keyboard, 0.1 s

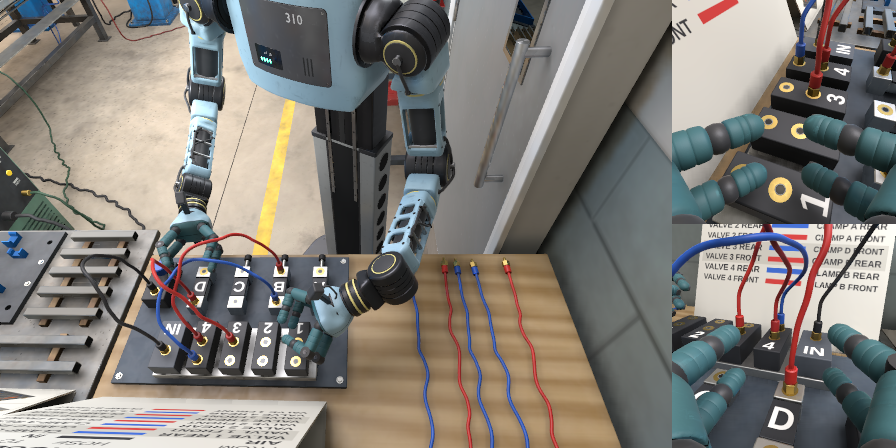R -330 630 436, 19 -1 -98, -98 -5 -19, 60, tips 18 -38 131, 19 38 131, -19 38 131, -19 -38 131. L -131 641 285, -88 39 -26, -29 -1 96, 22, tips 19 19 109, 19 -19 109, -19 -19 109, -19 20 109. Base. Camera 1591, -4 77 64, 100 6 0

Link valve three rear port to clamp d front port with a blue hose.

R> d3 f1 w7 x1 L> d14 f3 s1 i2 q4 l3 x1
